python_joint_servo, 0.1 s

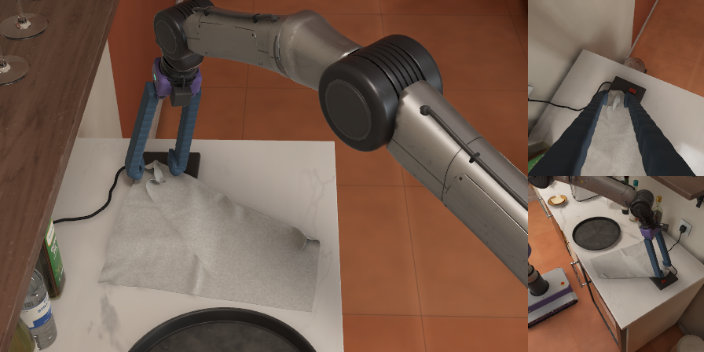R joints 48 69 41 1 49 23, 781 -828 965, 25 -26 -93, -93 -34 -15, 55. Torso joints 266. Camera 508 482 2085, 3 -75 -66, -100 -3 -1
arm.servo_j([0.838, 1.198, 0.709, 0.012, 0.864, 0.397])
arm.gripper.move(0.055)
torso.move(0.266)

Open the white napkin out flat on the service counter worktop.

arm.servo_j([0.837, 1.175, 0.781, 0.012, 0.790, 0.280])
arm.gripper.move(0.042)
